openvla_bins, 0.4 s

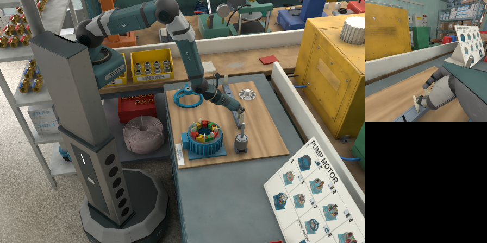R 263 -60 1518, 51 26 82, 66 49 -57, 12, tips 15 28 125, 15 65 125, 7 44 74. Base. Camera 1113, -4 -73 -68

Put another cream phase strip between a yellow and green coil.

134 130 145 128 126 124 32 128 128 128 128 128 128 128 128 128 128 128 128
